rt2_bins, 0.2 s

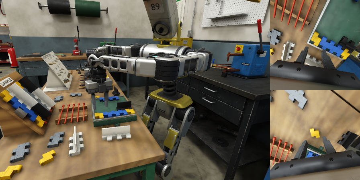R 331 -340 96, 0 0 -100, -95 -31 0, 51. L 465 -30 106, 0 0 -100, -99 17 0, 46. Base. Camera 773 540 412, -64 -69 -34, -74 67 2

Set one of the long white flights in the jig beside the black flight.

0 128 128 128 128 128 128 138 128 138 128 128 128 155 199 128 128 128
